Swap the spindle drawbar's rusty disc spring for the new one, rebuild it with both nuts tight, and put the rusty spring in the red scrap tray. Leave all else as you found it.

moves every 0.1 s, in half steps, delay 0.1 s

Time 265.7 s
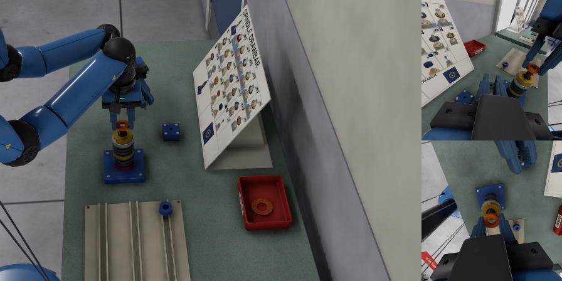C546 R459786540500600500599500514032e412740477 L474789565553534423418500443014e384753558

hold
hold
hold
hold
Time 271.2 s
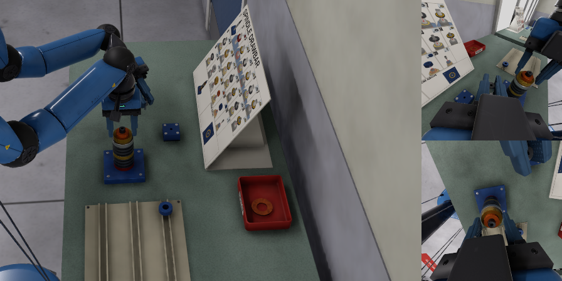C546 R459793540500600500599500513049e411740477 L474789565553534423418500443014e384753558

R512466487
R525490468
R542502445
R557506429
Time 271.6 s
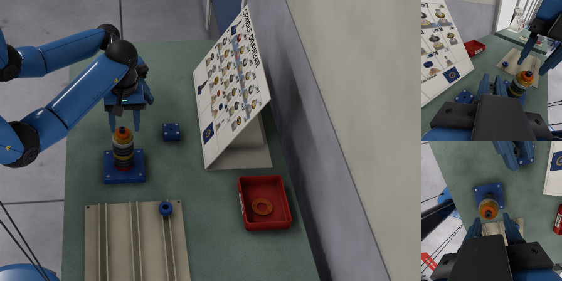C546 R462786537500600500599500513049e412740476 L474789565553534422418500443014e384753558

R560514426
R557524431
R551542434
R550558435
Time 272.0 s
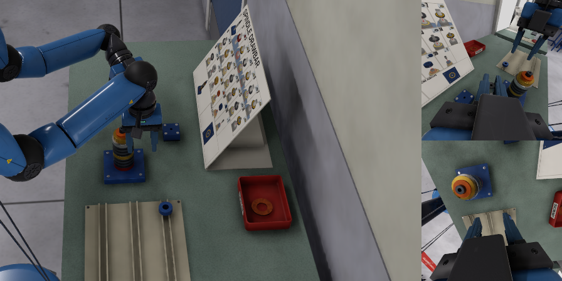C546 R473789523499600500599501513049e416742468 L474789565553534423418500443014e384753558

R545568442
R539570453
R531566462
R526558469
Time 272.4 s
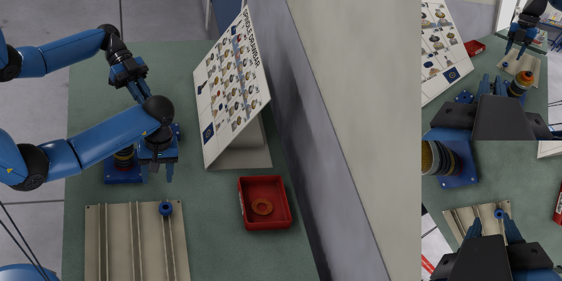C546 R484804508499600500599501513049e419742463 L474788565553534423418500443014e384753558

R518554479
R514548485
R506536492
R502522499
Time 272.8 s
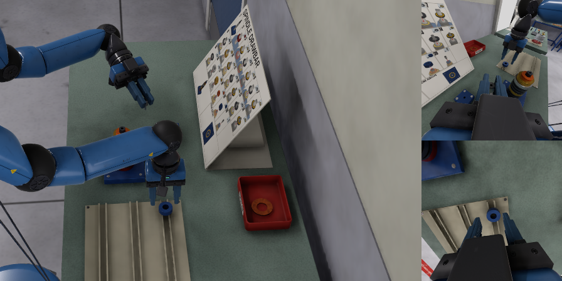C546 R489817503499600500599501513049e423741462 L474789565553534423418500443014e384753558

hold
hold
R499500498
hold
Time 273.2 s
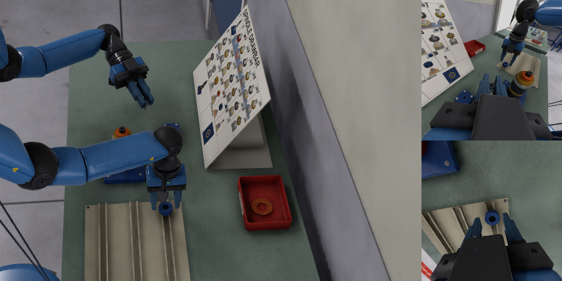C546 R489819503500600500599500513049e423740463 L474789565553534423418500443014e384753558

hold
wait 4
R501510502
R501520502
R501520502
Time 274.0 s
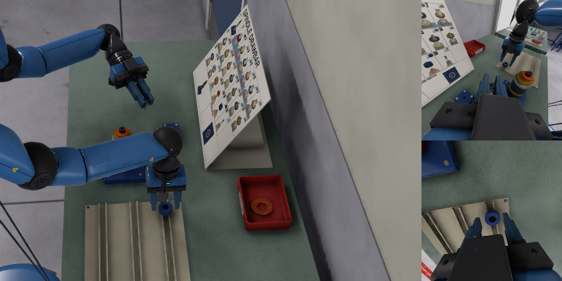C546 R489820503500600500599500513049e424740463 L474789565553534423418500443014e384753558

R501516502
R501512502
R500508500
hold
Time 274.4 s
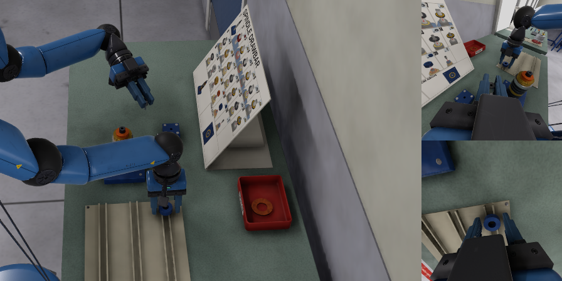C546 R490825503499600500599501513049e426738464 L474789565553534423418500443014e384753558

hold
R500500500500500500460
R500500500500500500460
R500498500500500500460
hold
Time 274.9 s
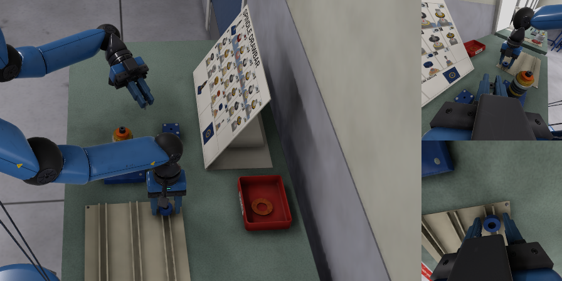C546 R490825503499600500599501513049e426738464 L474789565553534423418500443014e384753558

R500500500500500500460
R500500500500500500490
R500500500500500500490
R500500500500500500490
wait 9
R502480499500490500500
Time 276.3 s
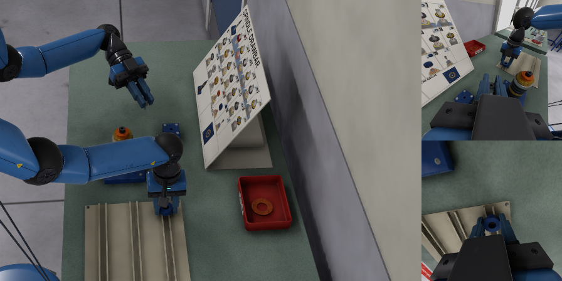C546 R490825503499600500599501513035e426738464 L474788565553534423418500443014e384753558

R502462499500482500500
R500458500500480500500
R500462500500478500500
R497466500500478500500
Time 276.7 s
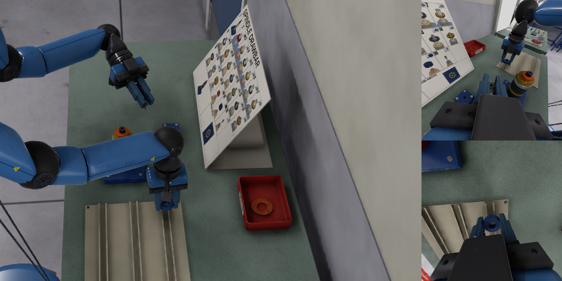C546 R490819503500600500597500524035e424740463 L474789565553534422418500443014e384753558

R496468501500478500500
R495468504500476500500
R494468508500474500500
R491468511500474500500
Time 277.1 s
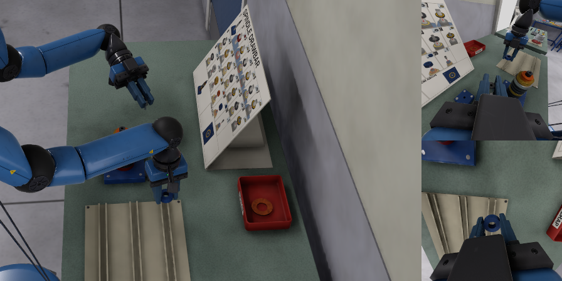C546 R489811503500600500591500541035e422741462 L474789565553534423418500443014e384753558

R488466511500472500500
R488466511498470501500
R488466513498470501500
R486464518500468500500
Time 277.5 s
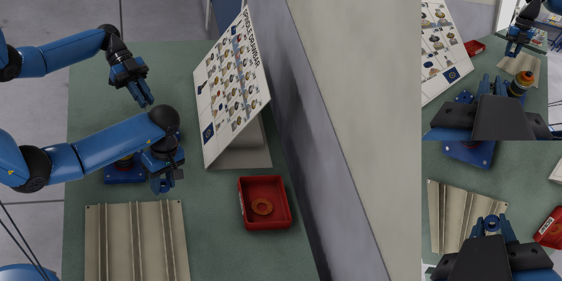C546 R487804506500600500580500560035e420742462 L474789565553534423418500443014e384753558

R483464520500468500500
R480466523500466500500
R479466524500464500500
R477470525501464502500
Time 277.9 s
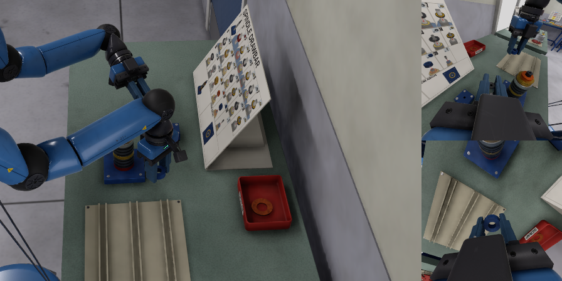C546 R484796510500600500563500578035e419742464 L474789565553534423418500443014e384753558

R477472528501464502500
R475474530500462500500
R475476530500462500500
R477478528500464500500
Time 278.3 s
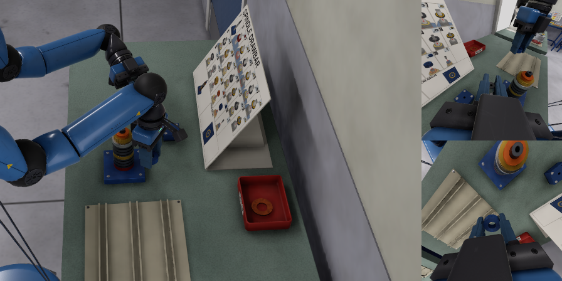C546 R479790516500600500538500592035e417742466 L474789565553534423418500443014e384753558

R477482528500464500500
R477486525500464500500
R477488525500464500500
R477492525500466500500
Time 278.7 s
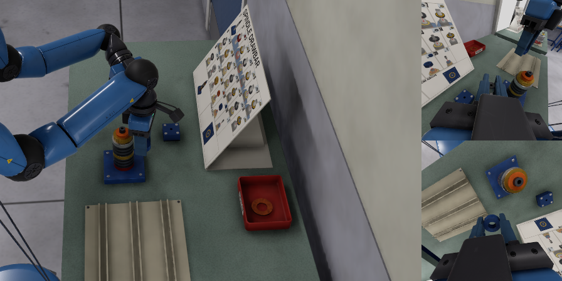C546 R474786523500600500511500599035e416742469 L474789565553534423418500443014e384753558

R477494528500466500500
R475494530501468502500
R475492530501470502500
R476494527500470500500
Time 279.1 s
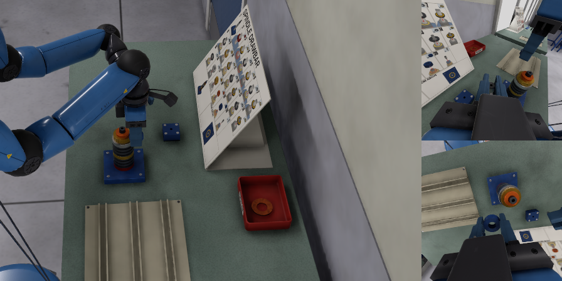C546 R469785529500600500485500599035e414741472 L474789565553534423418500443014e384753558

R477496525500472500500
R480498523500474500500
R483500520500474500500
R485500516500474500500
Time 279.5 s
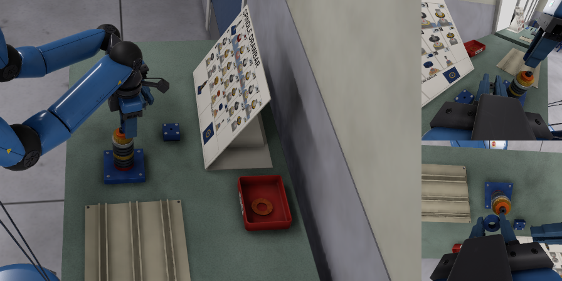C546 R464784535500600500463500593035e413740475 L474789565553534423418500443014e384753558

R486498515500476500500
R489500512500478500500
R491502511500480500500
R491506511500480500500
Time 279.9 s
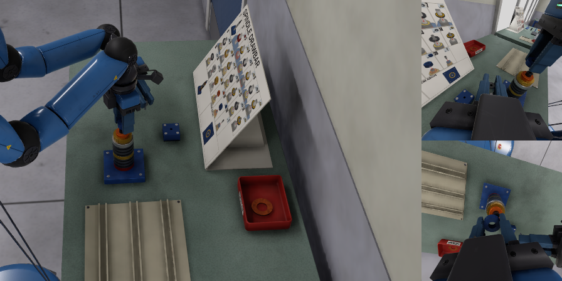C546 R461785539500600499447501585035e412740477 L474789565553534423418500443014e384753558

R492508509502480499500
R494506505
R497506500
R500506500
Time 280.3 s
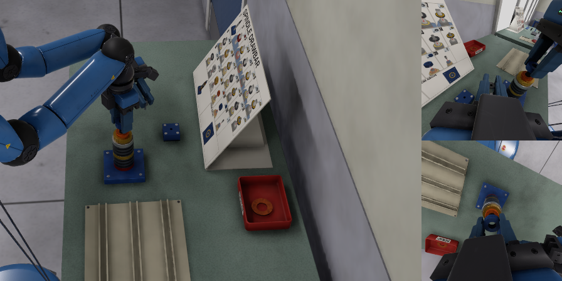C546 R460786541500600500436501577035e411740477 L474789565553534423418500443014e384753558

R500504500
R500500500500498500500
hold
hold
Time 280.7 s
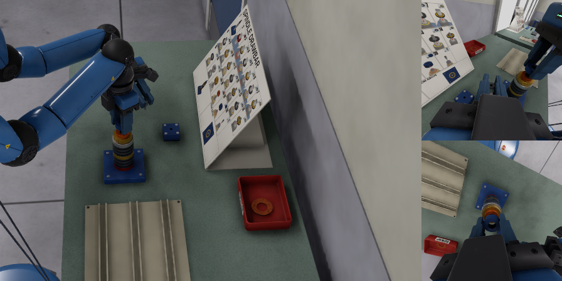C546 R460787541500600500436500577035e411740477 L474789565553534423418500443014e384753558

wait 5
R499502498
R499504498
R500504497
R502504499
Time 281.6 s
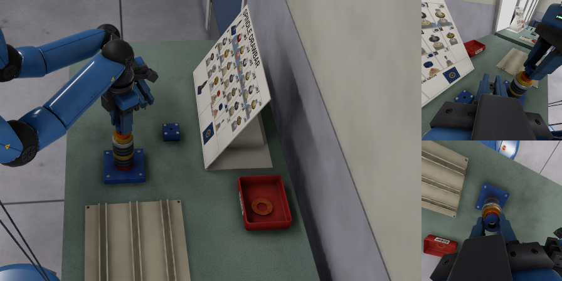C546 R459788541500600500436500577035e411740477 L474789565553534423418500443014e384753558

R500504500
R500502500
R499502498
R499504498
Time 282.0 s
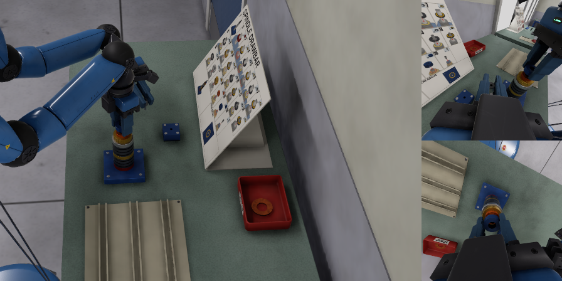C546 R460789540500600500436500577035e411740477 L474789565553534423418500443014e384753558

hold
R500502500
R500504500
hold
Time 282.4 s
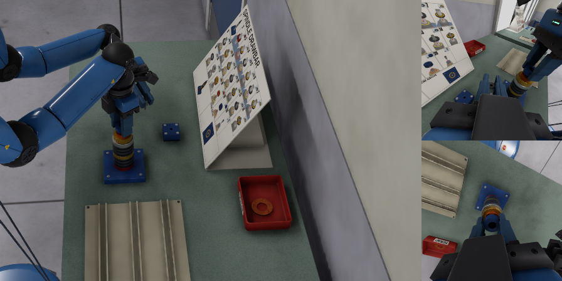C546 R460789540500600500436500577035e411740477 L474788565553534423418500443014e384753558

hold
hold
hold
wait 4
R502498499500516500500
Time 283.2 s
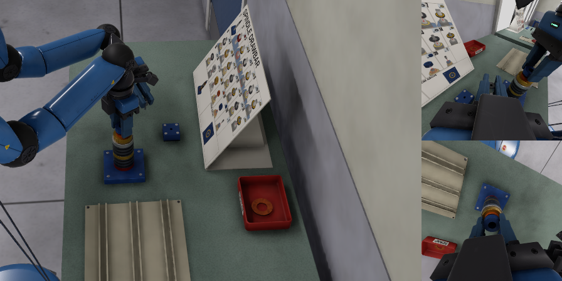C546 R459790540500600500436500577035e411740477 L474789565553534423418500443014e384753558

R501498502500536500500
R501498502500566500500
R501498502500592500500
R503498500500602500500
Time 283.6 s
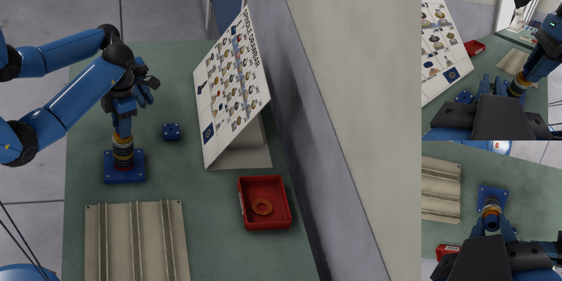C546 R459790540500600500460500591035e411740477 L474788565553534423418500443014e384753558

R503498500500604500500
R502498499500604500500
R502498499500604500500
R502498499500604500500
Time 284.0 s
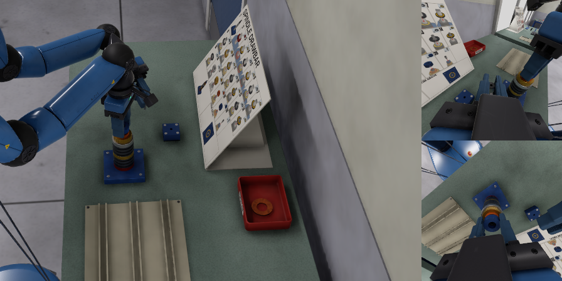C546 R459790540500600500536500593035e411740477 L474789565553534423418500443014e384753558

R502498499500604500500
R502498499500604500500
R503498497500606500500
R502498496500606500500
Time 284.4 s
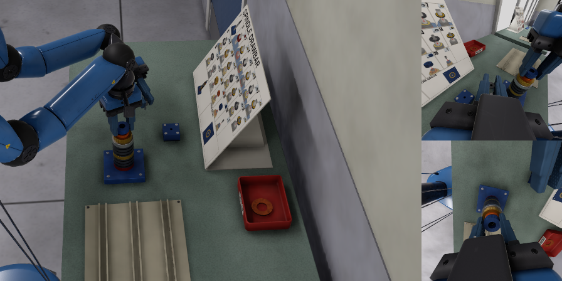C546 R459790540500600500587500550035e411740477 L474789565553534423418500443014e384753558

R500498497500604500500
R500498497500604500500
R500498497500604500500
R500498497500604500500
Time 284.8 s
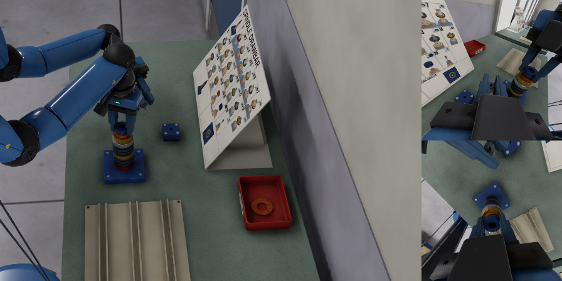C546 R459790540500600500593501463035e411740477 L474789565553534422418500443014e384753558

R500498497500604500500
R499498498500604500500
R499498498500604500500
R499498498500604500500
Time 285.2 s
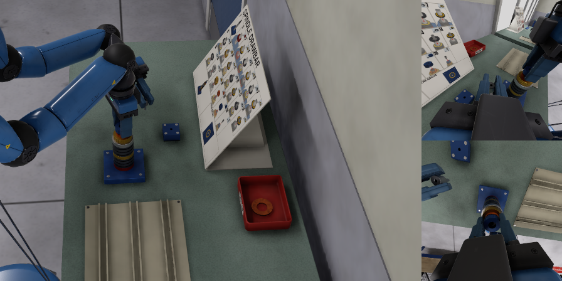C546 R459790540500600501538501408035e411740477 L474789565553534422418500443014e384753558

R499498498500602500500
R499498498500602500500
R497498500500604500500
R497498500500604500500
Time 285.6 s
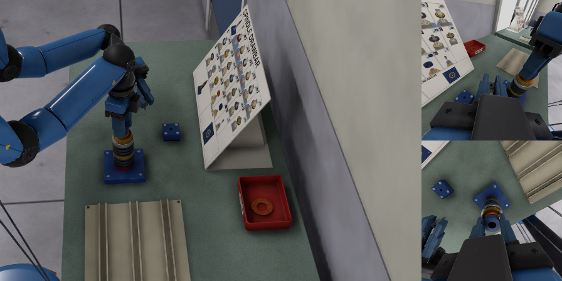C546 R459790541500600500462501408035e411740477 L474789565553534423418500443014e384753558

R497498500500604500500
R498498501500604500500
R498498501500604500500
R498498501500604500500
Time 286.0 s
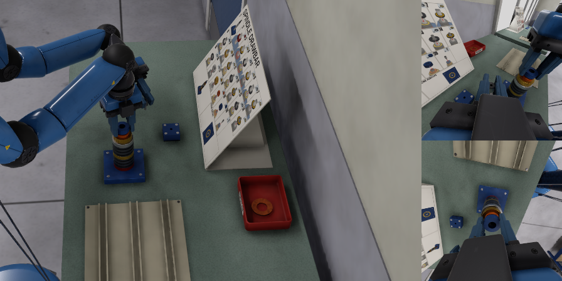C546 R459790541501600500407501463035e411740477 L474789565553534423418500443014e384753558

R498498501500598500500
R500498503500574500500
R501498502500548500500
R501498502500524500500
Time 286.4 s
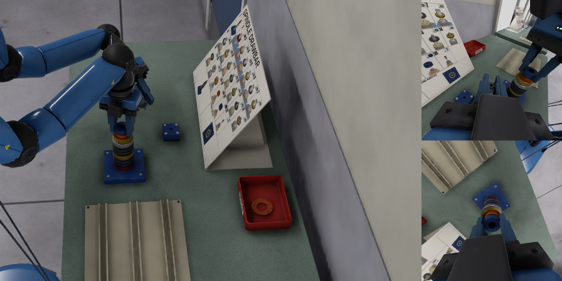C546 R459790540501600500404501526035e411740477 L474789565553534423418500443014e384753558

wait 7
R501498502500500500514
R501498502500500500512
hold
hold
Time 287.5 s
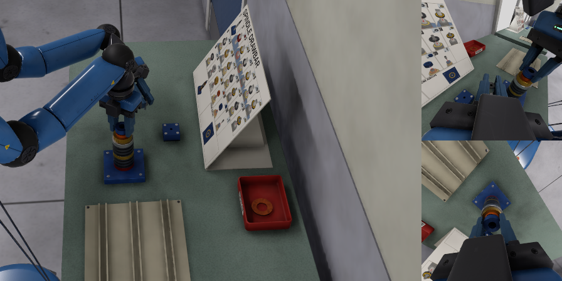C546 R459790540500600499409501542035e411740477 L474788565553534423418500443014e384753558

hold
hold
R500500500500498500500
R499500498500484500500
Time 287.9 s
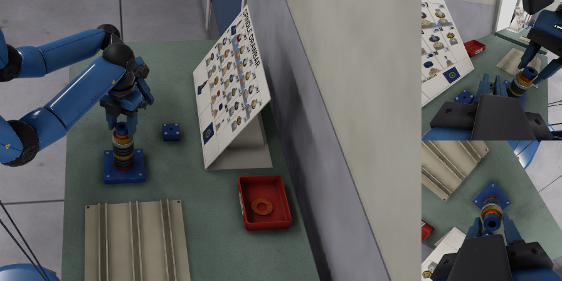C546 R460790541500600500409501541047e411740477 L474789565553534423418500443014e384753558

R497500497500468500500
R499498498500440500500
R500498500500412500500
R500500500500398500500
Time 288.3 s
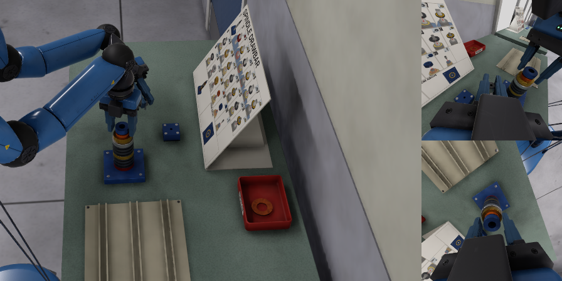C546 R459790541501600500401501516047e411740477 L474789565553534423418500443014e384753558

R500500500500396500500
R500500500500398500500
R500498500500398500500
R499498498500396500500
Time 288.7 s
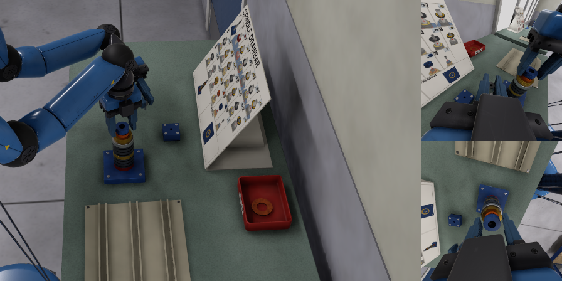C546 R459790541501600500418501442047e411740477 L474789565553534423418500443014e384753558

R499500498500396500500
R500500500498396501500
R500500500498396501500
R500500500500398500500
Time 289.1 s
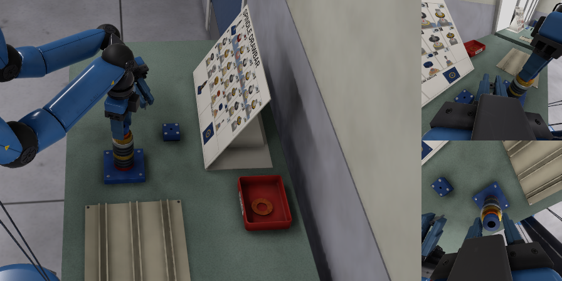C546 R459790540500600500475501403047e411740477 L474789565553534423418500443014e384753558

R500500500500398500500
R499498498500396500500
R499498498500396500500
R500500500500396500500
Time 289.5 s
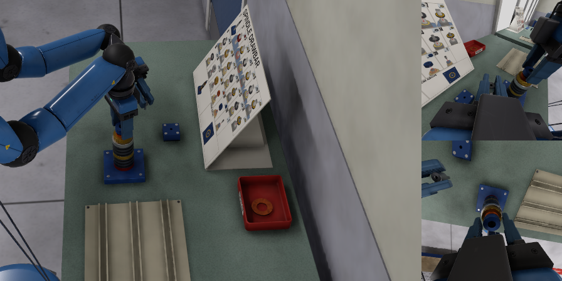C546 R459790540500600500559500419047e411740477 L474789565553534423418500443014e384753558

R500500500500396500500
R498500501500396500500
R498500501500398500500
R500498500500398500500
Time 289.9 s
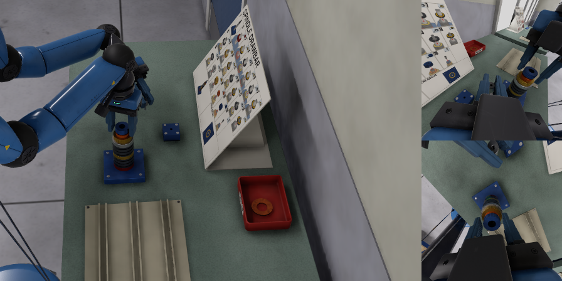C546 R459790540500600500599500486047e411740477 L474789565553534423418500443014e384753558

R500498500500396500500
R500500500500396500500
R499500498500396500500
R499498498500398500500
